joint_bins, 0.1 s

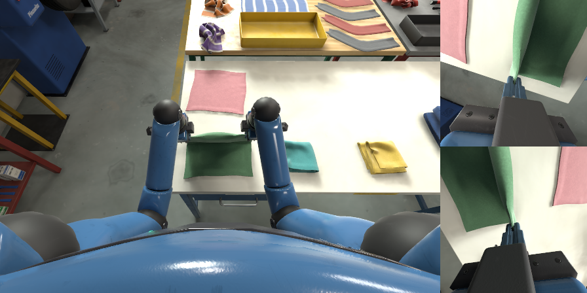R joints -14 9 115 1 -110 -78, 502 -112 912, 24 7 -97, 97 3 24, 4. L joints -11 8 117 2 -110 -76, 494 130 910, 24 -7 -97, -97 -4 -23, 4. Torso joints 666. Base. Head 0 62. Camera 95 0 1573, 47 0 -88, 0 -100 0

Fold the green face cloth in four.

125 117 138 125 135 130 8 125 117 138 126 135 130 0 128 128 128 128 128 128
